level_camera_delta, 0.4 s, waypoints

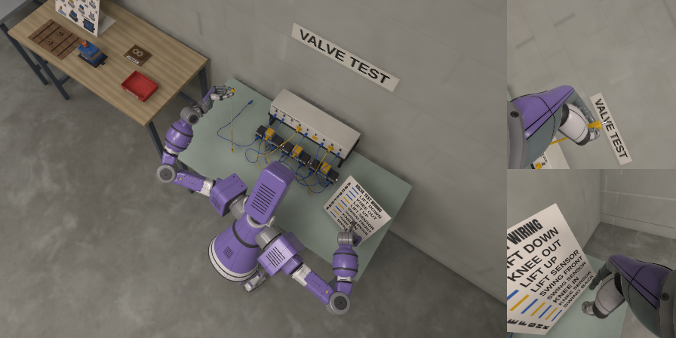R 543 1955 526, -12 78 61, 82 43 -38, 14, tips 15 26 124, 15 68 125, 6 43 74, -10 40 66. L -69 1497 1061, 99 -14 5, 3 -12 -99, 2, tips 16 -35 124, 16 -59 124, 7 -45 63, -10 -43 55. Base. Camera 2198, 2 91 41, 100 -2 0

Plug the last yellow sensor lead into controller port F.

R500500500500500500499t500500500i500500500m500500500r500500500 L500500500500500500498t501490497i501509497m500500500r500500500
